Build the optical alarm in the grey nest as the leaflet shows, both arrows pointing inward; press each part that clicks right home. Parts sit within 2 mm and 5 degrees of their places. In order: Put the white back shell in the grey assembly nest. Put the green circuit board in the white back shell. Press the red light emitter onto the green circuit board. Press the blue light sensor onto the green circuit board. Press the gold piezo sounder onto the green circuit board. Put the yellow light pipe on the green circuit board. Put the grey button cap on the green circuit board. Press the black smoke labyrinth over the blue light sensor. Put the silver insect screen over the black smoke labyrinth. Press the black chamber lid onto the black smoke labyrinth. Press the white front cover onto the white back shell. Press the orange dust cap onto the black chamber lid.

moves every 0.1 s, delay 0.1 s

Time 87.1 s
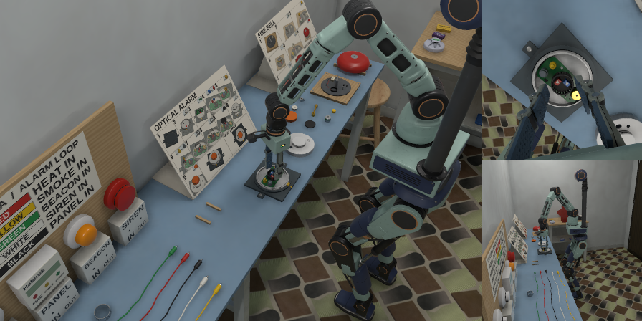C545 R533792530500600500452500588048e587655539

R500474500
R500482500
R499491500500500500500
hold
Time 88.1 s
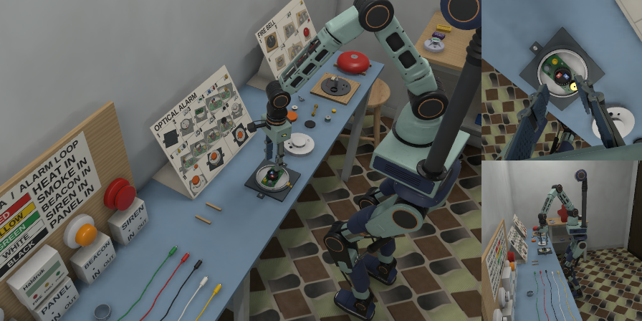C545 R533782530500600500452500588048e594650539

B499509500
B499512500
B498515500
B498517500
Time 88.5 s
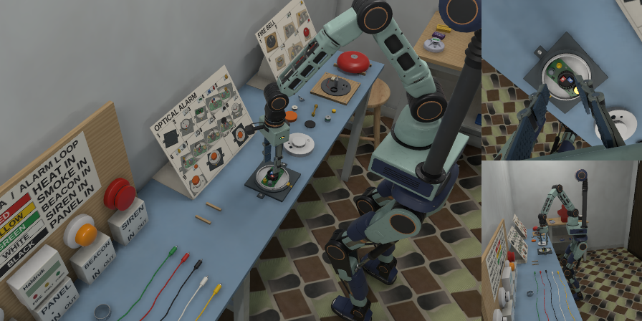C545 R530782526500600500452500588048e591650535

B498518500
B498521499
B497523499
B497524500
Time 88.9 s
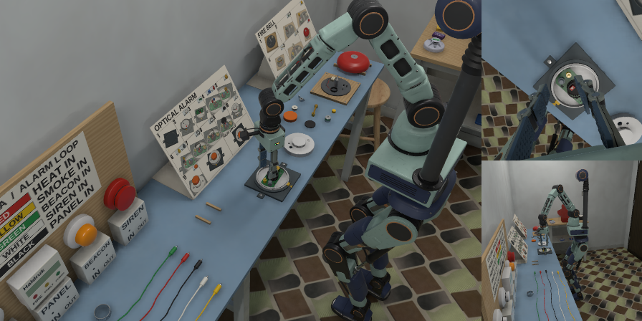C545 R526782520500600500452500588048e587650529

B497527500
B497528500
B496530500
B496532500
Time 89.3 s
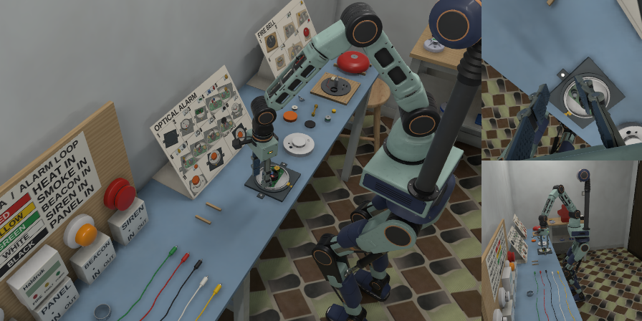C545 R520782510500600500453500588048e581650519

B496533499
B496535499
B496535500
B496537500
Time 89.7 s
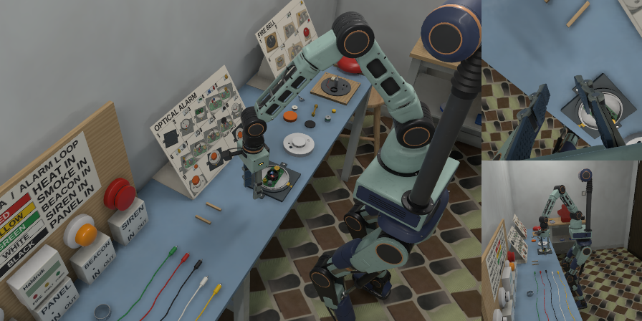C545 R513782498500600500453500588048e573650507

B495537499
B495538499
B495539500
B496539500
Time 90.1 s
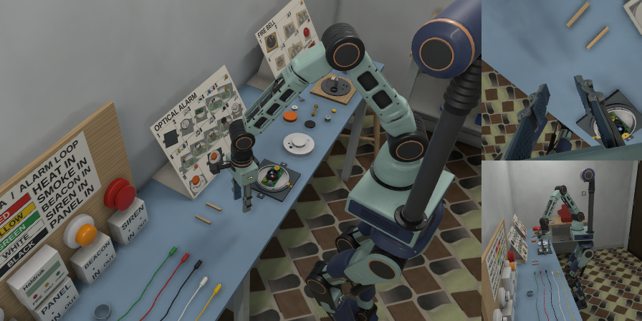C545 R504782484500600500453500588048e565650493

B496540499
B495540499
B495540500
B495541500
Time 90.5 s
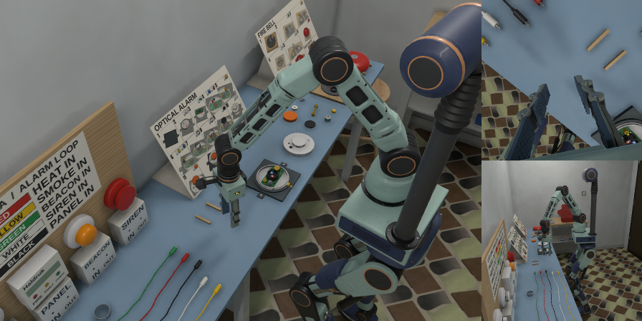C545 R495782469500600500453500588048e556650478

B495540500
B495540499
B496538499
B496537500
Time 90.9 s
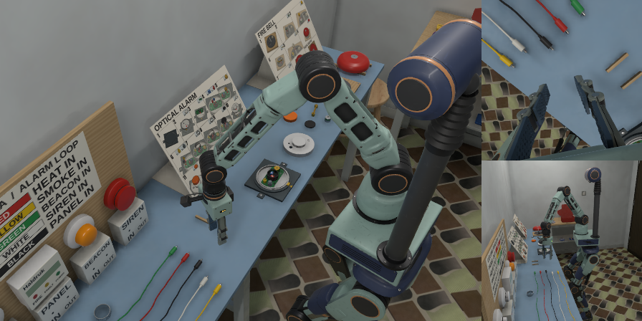C545 R485782454500600500453499588048e546650463

B496536500
B495536499
B496535499
B496533500
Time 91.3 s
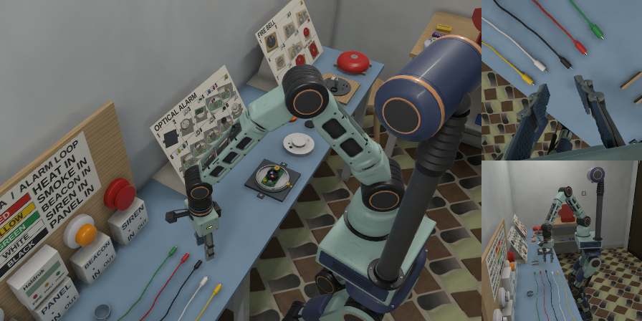C545 R477782441500600500453500588048e537650449

B496532500
B496530500
B497529500
B497528500
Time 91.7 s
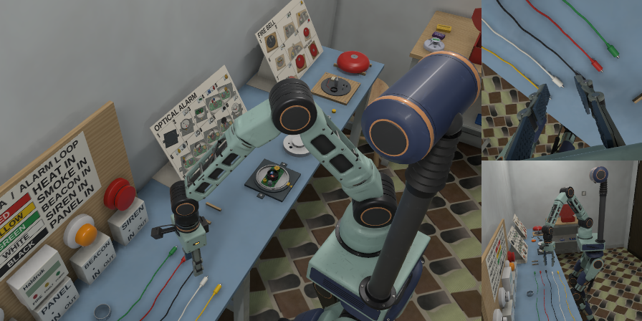C545 R469782428500600500453499588048e530650437

B497525499
B497523499
B497521500
B498519500
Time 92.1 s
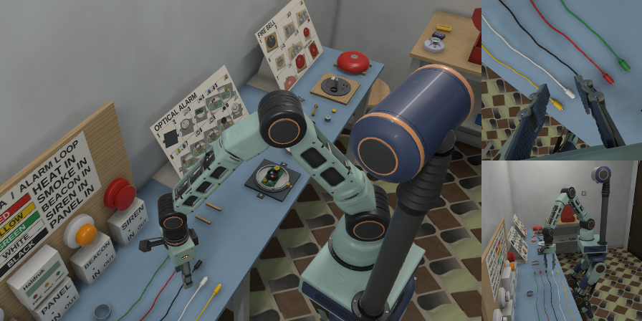C545 R462782418500600500453499588048e523650426

B498517500
B498515500
B499512500
B499509500
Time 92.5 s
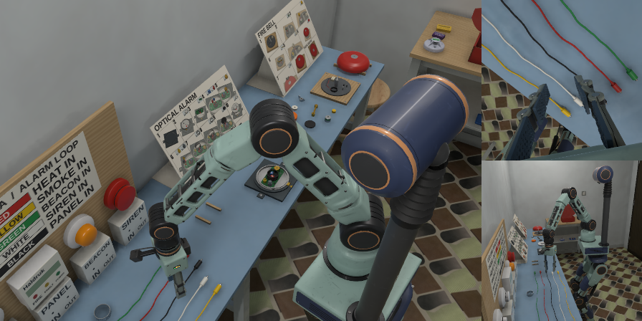C545 R459782412500600500453499588048e520650421

B499507500
B499505500
B500503500
hold
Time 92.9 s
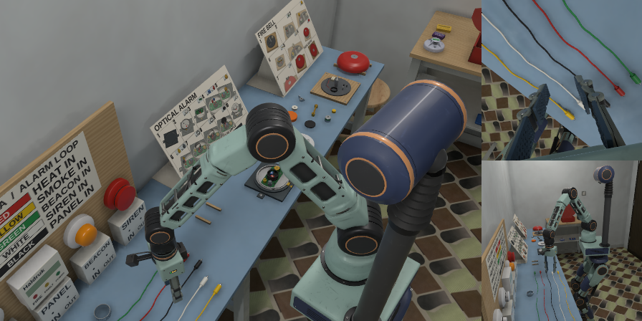C545 R457782409500600500453499588048e518650418

hold
hold
hold
R491502499
R480505498500500500533
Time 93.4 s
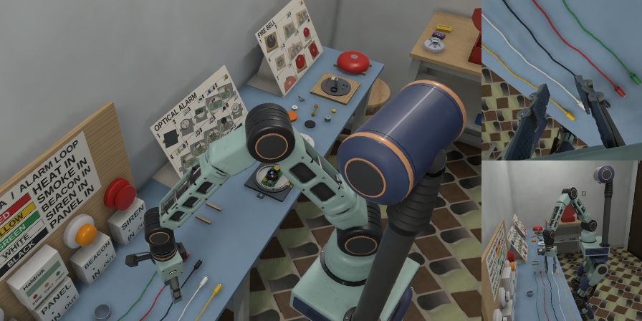C545 R457782409500600500453500588048e518650418

R466508497500501500500
R454510496500503500500
R444512495500503500500
R438514493500503501500
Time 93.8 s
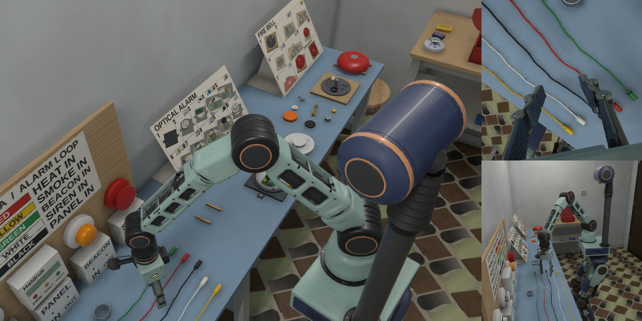C545 R443785408500600500455500589070e509658418

R441514494500504501500
R448513496500504501500
R457512497
R466511497500501502500
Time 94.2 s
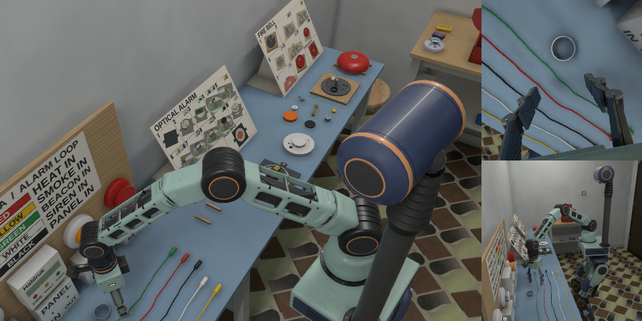C545 R418791406501600500460500592081e493679415

R475510497
R483508498
R491504499
R497501500
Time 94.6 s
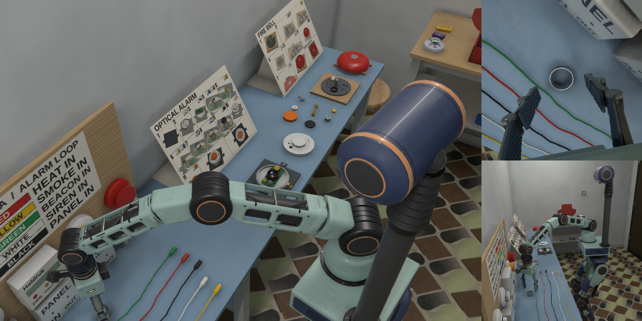C545 R406795405500600500461500592081e487694413

hold
hold
R499505500500500500481
R499509500
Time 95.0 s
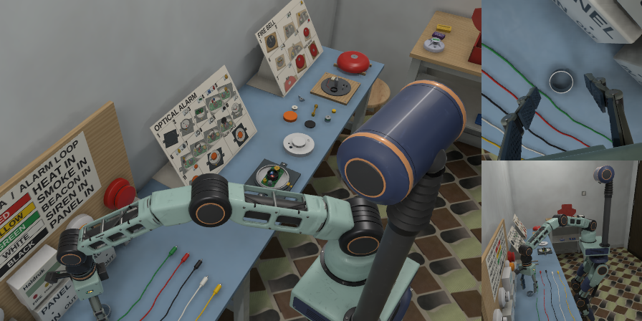C545 R406796405499600500461500592081e487694413

R499512499
R499511499
R500509500
R500506500
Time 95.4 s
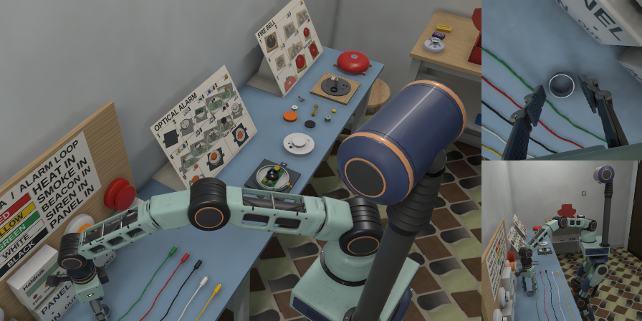C545 R405800404500600500461500592062e486698413

hold
hold
hold
R499500500500500500473
hold
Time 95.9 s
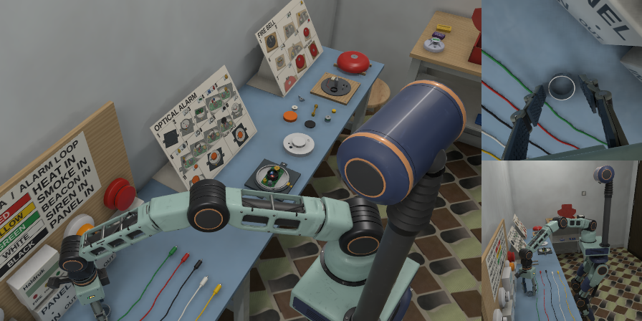C545 R405802404500600500461500592062e486698413

R500500500
hold
hold
hold
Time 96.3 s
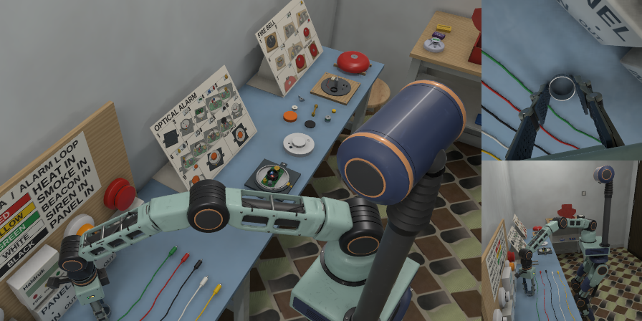C545 R405802404500600500461500592044e486699413

R500496500
R500490501
R500486501
R501485500
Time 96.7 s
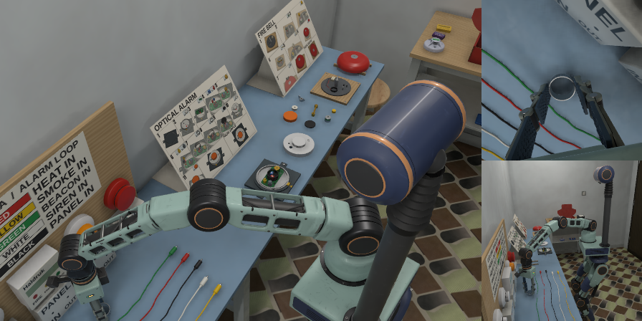C545 R405799405499600500461499592044e486696413

R501490500
R500495500
hold
hold
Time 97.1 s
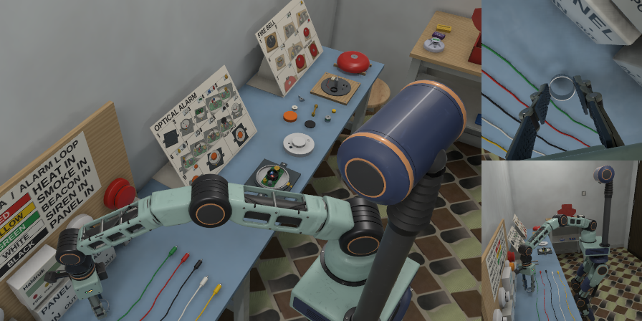C545 R405795405500600500461500592044e487695413

R506491498
R514482496
R527475494
R539476494
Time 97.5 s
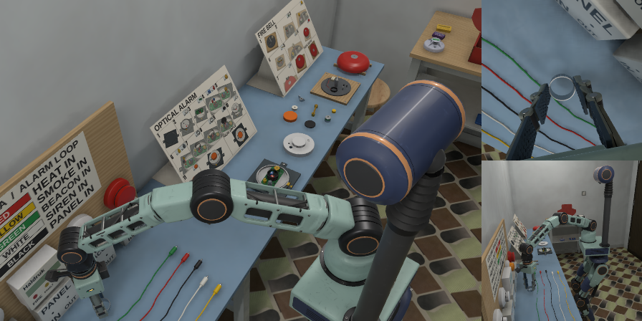C545 R408791404499600500461499592044e489688413

R550484502
R556495514
R555500529500499499500
R549500540
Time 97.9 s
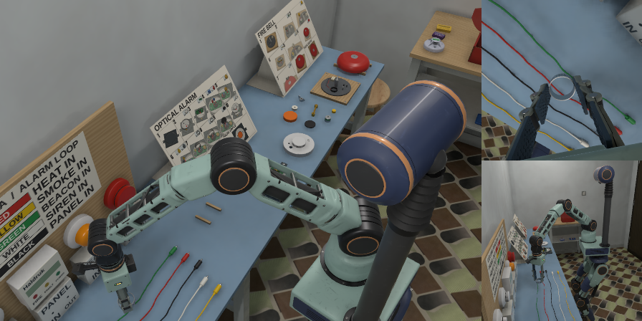C545 R428785405498600501461499592044e501666415

R544501545500499498500
R543501548500498498500
R541500550
R541500552500499499500
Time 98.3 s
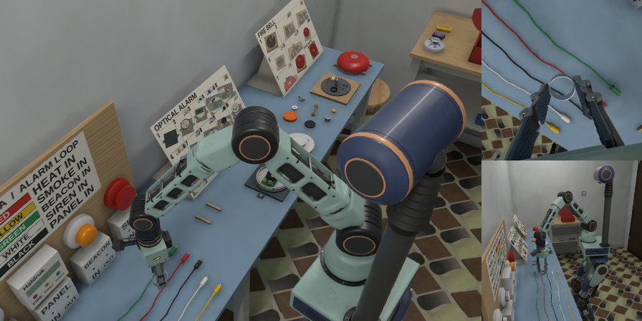C545 R448785424499600500459499591044e513655425

R540500551500499499500
R539500550
R540500551501499499500
R540500551
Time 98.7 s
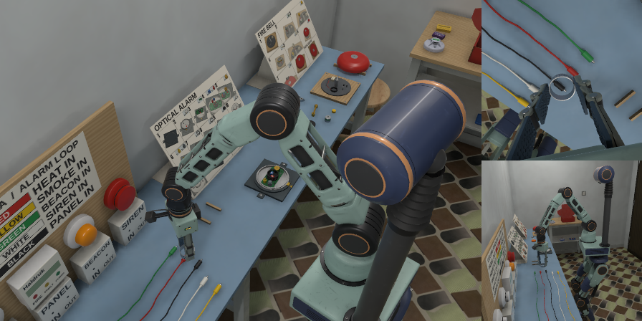C545 R466785446499600500457500591044e523649436

R538501550500499499500
R539502551
R541502551500499500500
R541502551501498500500
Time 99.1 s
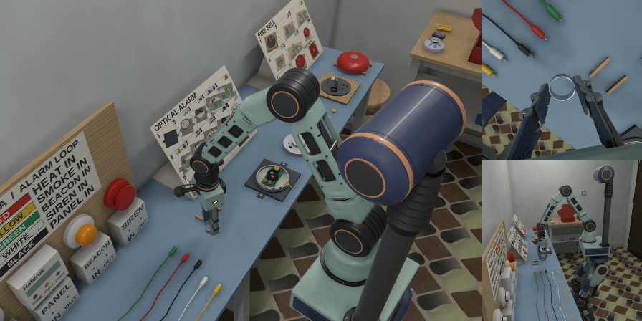C545 R483785469500600500456500590044e533647446

R540500551
R540500551
R539499549500499500500
R540499549
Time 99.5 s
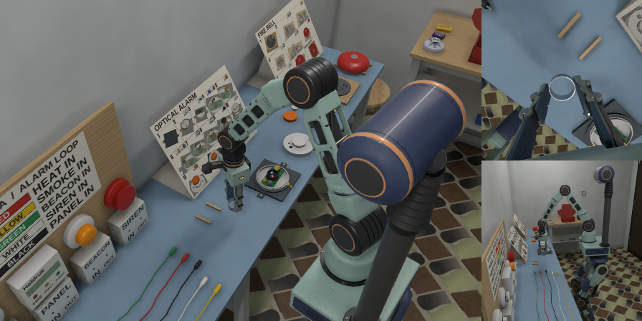C545 R503786494499600500454500589044e546647458

R540499549501499499500
R539500548501499499500
R536502544
R531505538
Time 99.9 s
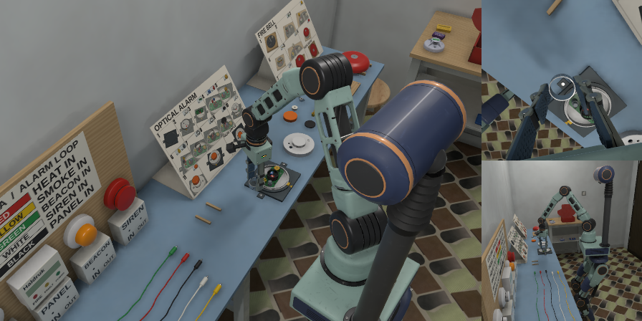C545 R521785515500600500453500588044e555651468

R524507531
R518507525
R512505517
R508504509
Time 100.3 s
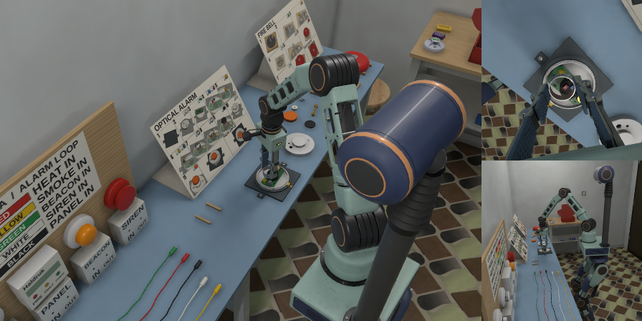C545 R530788527500600500453500588044e558655473

R505503505
R503503503
R501502503
R501502502
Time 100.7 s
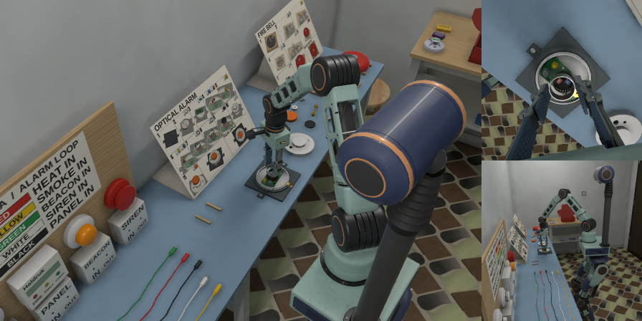C545 R532789530500600500453500588044e559656475

R500501501
hold
hold
hold
hold
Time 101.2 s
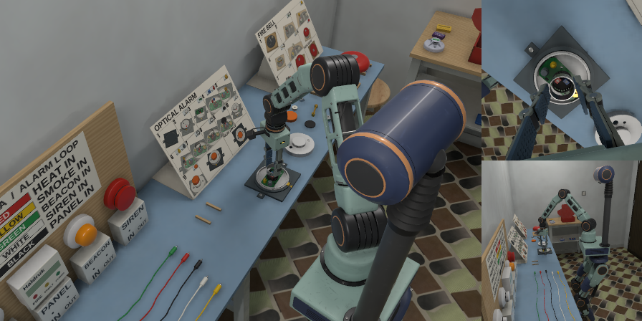C545 R532790530500600500453500588044e559656476

R501501500
R501503500
R500504500
R500504500
R500504500
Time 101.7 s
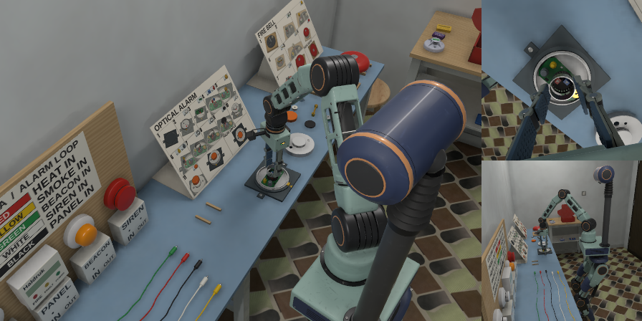C545 R533791530500600500453500588044e559657476

R500505500
R500505500
R500504500
R501504500
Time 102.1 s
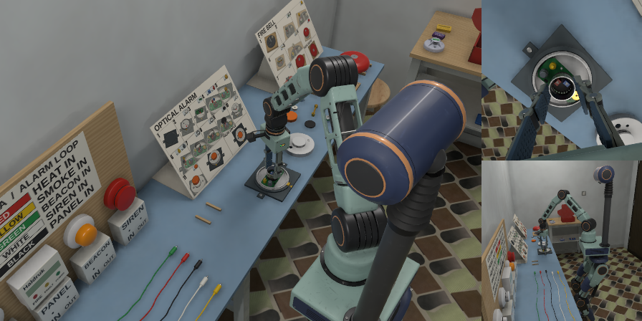C545 R533793530500600500453500588044e559658477

R501505500e497502501
R500505500e497502501
R499504500e498502502
R500503500e499502502
